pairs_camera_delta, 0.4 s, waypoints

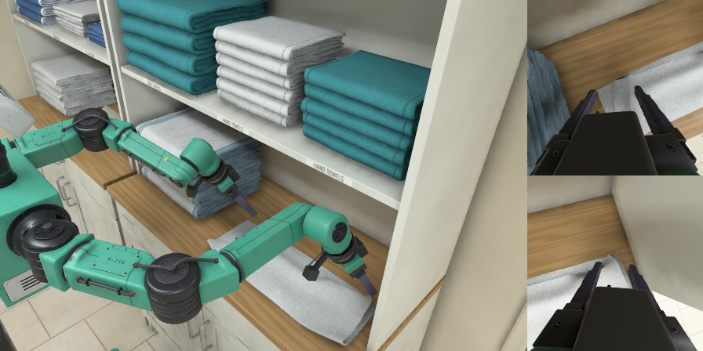R 226 239 924, 47 62 63, 37 51 -77, 50. L -48 82 1151, 49 59 64, 43 48 -77, 72. Camera 810, 0 -84 -55

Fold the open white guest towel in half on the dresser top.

R: position x=-2 y=-1 z=+2 rotation rx=-0.3 ry=-0.1 rz=+0.4 | L: position x=+0 y=+0 z=+0 rotation rx=+0.0 ry=-0.2 rz=+0.1
